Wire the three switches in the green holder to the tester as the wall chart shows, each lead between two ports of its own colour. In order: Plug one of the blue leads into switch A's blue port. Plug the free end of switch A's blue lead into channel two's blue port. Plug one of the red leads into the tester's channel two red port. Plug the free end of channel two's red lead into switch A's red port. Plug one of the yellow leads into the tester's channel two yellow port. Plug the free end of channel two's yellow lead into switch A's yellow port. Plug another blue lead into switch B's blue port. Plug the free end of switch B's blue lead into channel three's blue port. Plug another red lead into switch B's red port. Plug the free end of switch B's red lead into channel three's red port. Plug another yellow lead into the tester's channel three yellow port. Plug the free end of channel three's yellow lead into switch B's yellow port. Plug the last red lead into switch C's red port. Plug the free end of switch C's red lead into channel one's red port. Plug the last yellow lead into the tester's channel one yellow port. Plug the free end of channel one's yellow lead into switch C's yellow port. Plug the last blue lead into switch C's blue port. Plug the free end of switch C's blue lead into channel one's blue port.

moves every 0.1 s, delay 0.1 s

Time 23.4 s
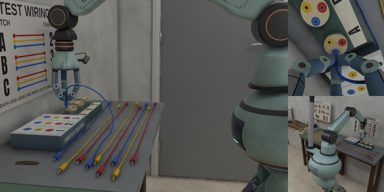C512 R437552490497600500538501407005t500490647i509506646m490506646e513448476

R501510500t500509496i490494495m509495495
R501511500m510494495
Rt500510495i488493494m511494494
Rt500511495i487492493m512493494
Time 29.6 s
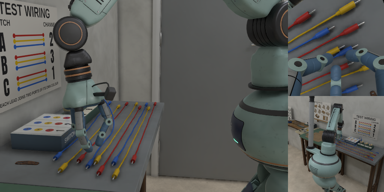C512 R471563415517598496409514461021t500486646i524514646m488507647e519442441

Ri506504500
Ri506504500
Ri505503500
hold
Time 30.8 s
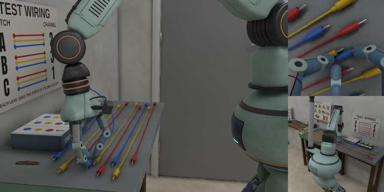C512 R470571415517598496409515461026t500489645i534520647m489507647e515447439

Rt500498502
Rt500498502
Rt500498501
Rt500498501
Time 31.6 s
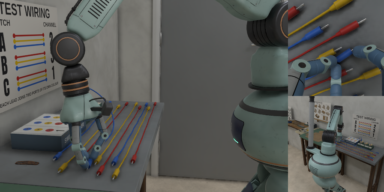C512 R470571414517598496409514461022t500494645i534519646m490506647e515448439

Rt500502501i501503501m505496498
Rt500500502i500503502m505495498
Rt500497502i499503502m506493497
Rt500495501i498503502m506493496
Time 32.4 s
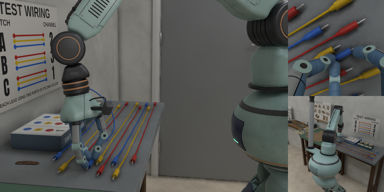C512 R470571414517598495409514461020t500490648i533519647m494501646e515447440

R503503501488501503500t500503499i502501500m498504501
R504502501474502507500t500505497i503501499m497508501
R503499502469503509500t500507496i506500499m497511502
R501497503468503510500i503500499m497509502
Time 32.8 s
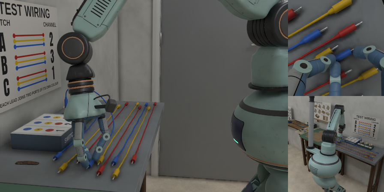C512 R471572414512596477408502461020t500492647i534520647m494504646e516444445

R500497503467503510500t500499500i500499500m500500501
R500500500501500499500t500497502m501495500
Rt500496502i498500501m502493499
hold
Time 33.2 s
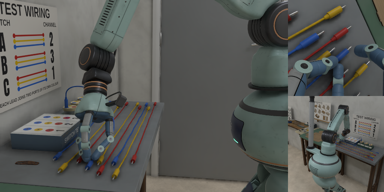C512 R471571414503583445407481467023t500495645i536520646m491510648e515444454

R500500500501500500500i499500500
Rm501498499
hold
R500500500498500501500m501499499
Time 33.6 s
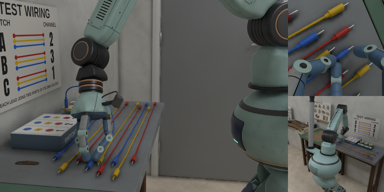C512 R471571414506590456407489464022t500492646i534520647m493505647e515443452

R500500501491501503500
R500499503483502505500
R499498504480502507500
R499498504478502507500
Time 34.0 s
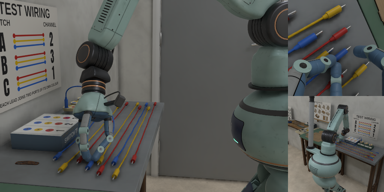C512 R471571413502584445408481467021t500492646i534520646m493504647e514444455

R501500503474502508500
R500501503472503509500
R499501502482502506500
R500500501493501502500
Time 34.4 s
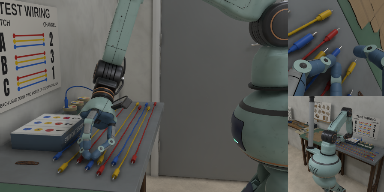C512 R471570414491559420410460481021t500492646i534520646m493504647e509453465

R501500499
hold
hold
R500500500t500498500m498501500
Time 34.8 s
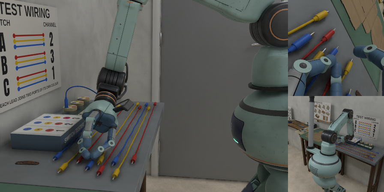C512 R470570414489553416411458484021t500492646i534520646m493504647e508455466

Rt500489500m493504500
hold
Rm492504500
Rm493503500
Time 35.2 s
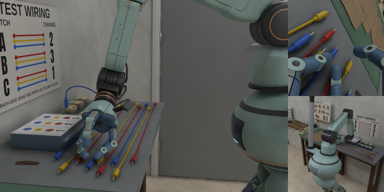C512 R470570414489553416411458484031t500483646i534520646m488508646e508455466

Rt500498501m491504500
Rm490503500
Rm488502501
Rm488499502
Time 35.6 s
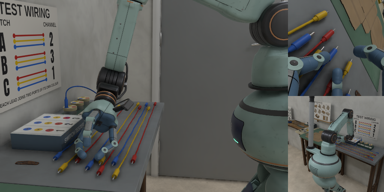C512 R470569414489553416411457484038t500480647i534520646m483513645e508455466

Rt500501499m492494503
Rm498488501
Rm501485500
Rm501485500
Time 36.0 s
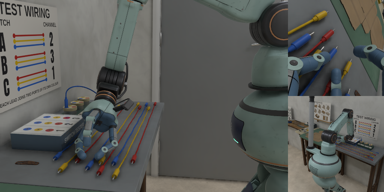C512 R470569414489554416411457484036t500481646i534520646m482510647e508455466

Rm501489500
R500501500500500499500m497497501
R500499500505500498500m493508502
R500495499510499496500m496514501
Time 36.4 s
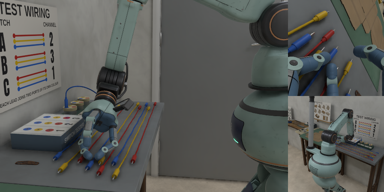C512 R471569414490555417411458484031t500481646i534520646m488499646e508455466

R500493497516498495500m499515499
R499492496522498493500m499509499
R499490496526498492500m499500500
R499488495529498491500t500500501m498496501
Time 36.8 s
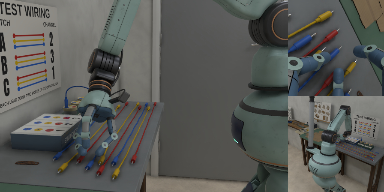C512 R471567413497575434408472472037t500481646i534520646m484514646e513445460

R499487494531498491500
R498486493531497491500
R498489494528498492500m501499500
R498493496525499493500
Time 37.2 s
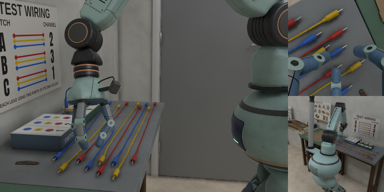C512 R471562412510595471408499462036t500481647i534520646m483510647e520438449

R499498498519499495500
R500501499512499497500
R500502500506499498500
hold
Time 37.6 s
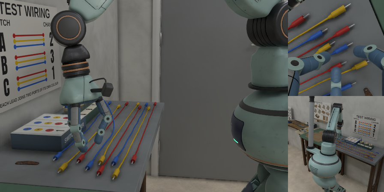C512 R470561412517598495408513462035t500481647i534520646m484510647e520441440

hold
hold
Rt500505500m505497500
hold
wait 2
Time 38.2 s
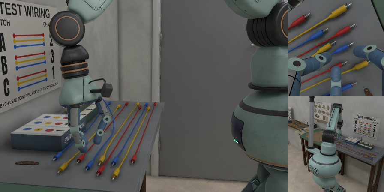C512 R470561412517598496409514462031t500485647i534520646m486508647e519441440

hold
hold
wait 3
R504511501501501510500
R506521502501501518500
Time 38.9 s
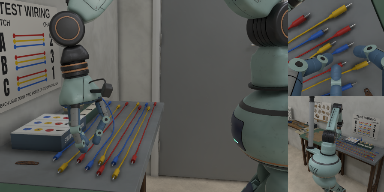C512 R470562412515599496408513462028t500486647i534520646m489507647e519441440

R506519501500501514500
R502514500
R500512500
R499510501
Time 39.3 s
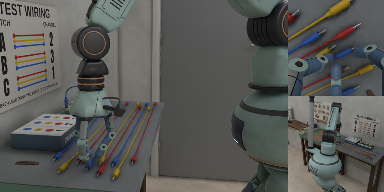C512 R472569412500600496407498464028t500486647i534519646m489507647e521439439

R500507501
R501505500
hold
Ri499500501
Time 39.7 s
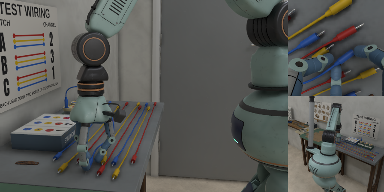C512 R472572412499600496407498464028t500487647i535520646m489507647e520441438

Ri498500501
hold
Ri497499501
Rt500505500i498498501m505497500
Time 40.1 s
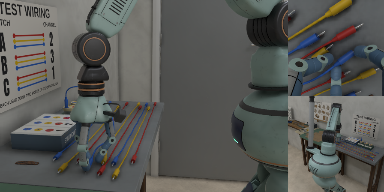C512 R472572412499600496407498464028t500487647i535520647m489507647e520441438

hold
Ri498497500
Ri497497499
Rt500503498i497497498m504497498
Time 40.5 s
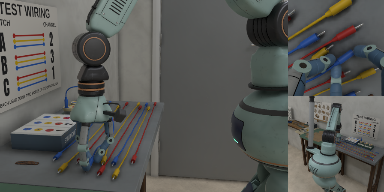C512 R472572412499600495407498463024t500490647i535520647m492505647e520441438

Rt500505498i496497498m505497498
Rt500506498i496497498m506496497
Rm506496496
Rt500506497i496498499m507495495
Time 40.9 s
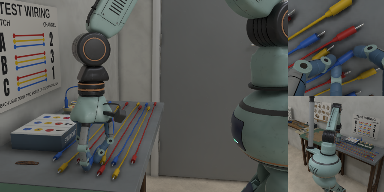C512 R472572412499600496407498464021t500492647i534519646m493505647e520441438

Ri495498501m507494495
hold
hold
Rt500499501i500500501m500499501
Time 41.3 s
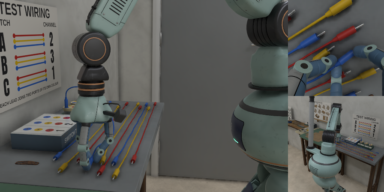C512 R472572412499600496407498463020t500493646i534519646m493504646e520441438

R500502500499500500500t500498501i500501501m499499501
R500501501490499501500t500497501
R500499502481499502500m501498499
R500498503477500503500t500500499m502498498
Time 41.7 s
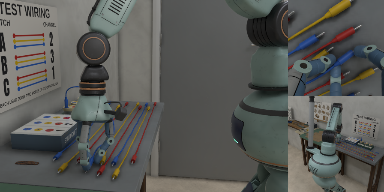C512 R472572412498599486407493463023t500491647i534520647m492504647e520440440

R500497503476501503500t500501498i500499499m502499498
R500497503476500504500t500502499m501500499
R500501499505500500500m500501500
R499502498515500498500
